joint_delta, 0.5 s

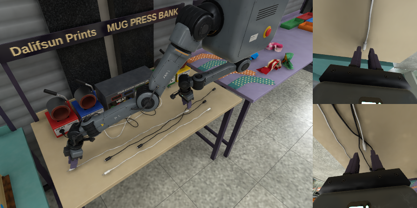R joints 5 4 -77 86 29 -97 141, 194 41 870, -2 -22 -97, 100 -8 0, 35. L joints 5 28 53 43 -2 -51 33, 237 794 846, 2 36 -93, -100 5 0, 23. Torso joints 638. Base. Camera -450 789 1730, 59 -46 -66, -61 -79 0

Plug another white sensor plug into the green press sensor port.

R486484518451495543489486 B500500500
